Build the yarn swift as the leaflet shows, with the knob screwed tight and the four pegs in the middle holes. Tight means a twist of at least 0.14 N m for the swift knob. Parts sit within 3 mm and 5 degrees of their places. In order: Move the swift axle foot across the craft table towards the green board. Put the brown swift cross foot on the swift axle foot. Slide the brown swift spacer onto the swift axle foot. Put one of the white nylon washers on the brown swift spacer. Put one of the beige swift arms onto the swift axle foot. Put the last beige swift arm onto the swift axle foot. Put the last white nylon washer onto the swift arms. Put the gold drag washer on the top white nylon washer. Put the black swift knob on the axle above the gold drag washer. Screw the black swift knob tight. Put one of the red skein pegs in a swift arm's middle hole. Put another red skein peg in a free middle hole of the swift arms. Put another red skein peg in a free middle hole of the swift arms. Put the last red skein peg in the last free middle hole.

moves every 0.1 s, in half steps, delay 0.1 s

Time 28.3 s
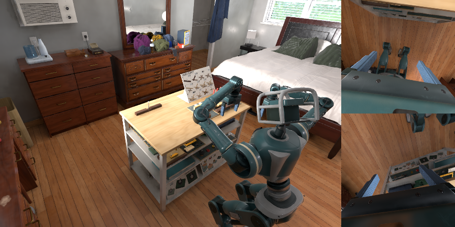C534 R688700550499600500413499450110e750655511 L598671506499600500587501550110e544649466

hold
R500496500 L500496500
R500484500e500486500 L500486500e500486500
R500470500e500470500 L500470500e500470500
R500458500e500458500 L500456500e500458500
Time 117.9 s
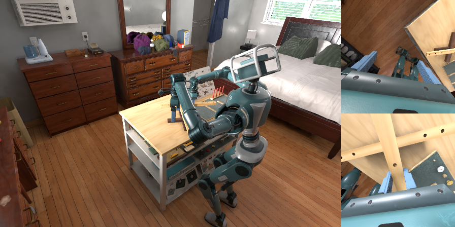C534 R545710592500600501488499599030e614646620 L509653470500600499524501597110e533631407

R473544482
R489550493
R500534500
R502512500
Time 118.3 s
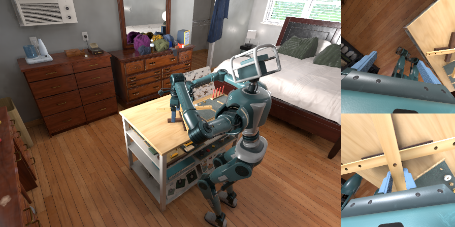C534 R540719589500600501488499599030e609651617 L509653470500600499524501597110e533631407

hold
hold
R500510498
R498520496
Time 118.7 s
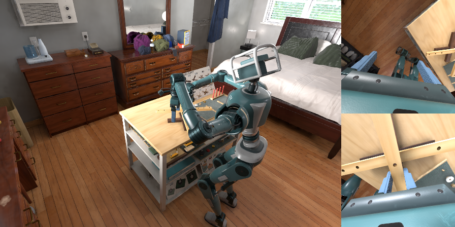C534 R540720589500600501488499599030e609652617 L509653470500600499524501597110e533631407

R498518496
R498510498
R500506500
R500506500
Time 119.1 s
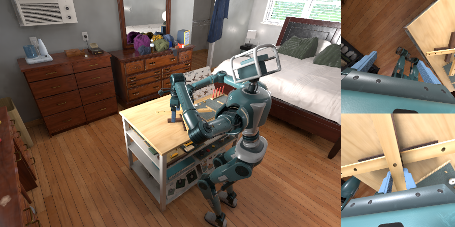C534 R540723589500600501488499599030e609653617 L509653470500600499524501597110e533631407

R500506500
hold
hold
hold
R500504502492500499500
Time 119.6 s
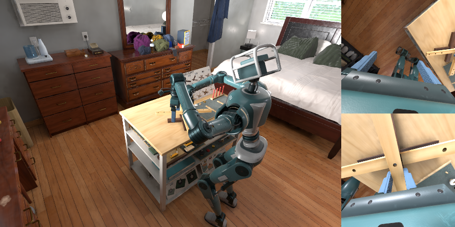C534 R540724589500600501488499599030e609654617 L509653470500600499524501597110e533631407

R500510504486500499500
R500512502488500501500
R500508500
R500506498502502500500
